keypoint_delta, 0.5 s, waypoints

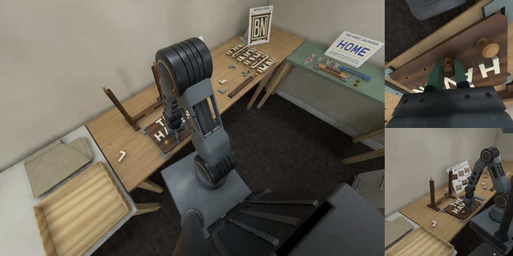R -95 680 356, 0 100 0, -91 0 -41, 24. Base. Head -31 60. Camera 1497, 0 87 50, 100 0 0

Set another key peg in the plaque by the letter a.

R500508500479501489522501510 B500500500
